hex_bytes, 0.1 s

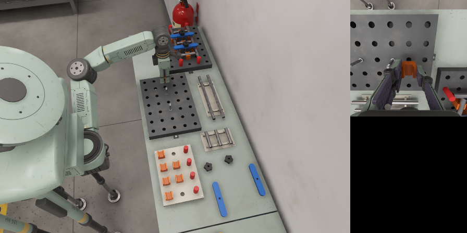R -57 898 822, 0 100 0, -20 0 98, 29. Base. Camera 1006, 0 84 55, 100 0 0

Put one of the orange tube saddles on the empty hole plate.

80180684680E8087EAFD2800800800
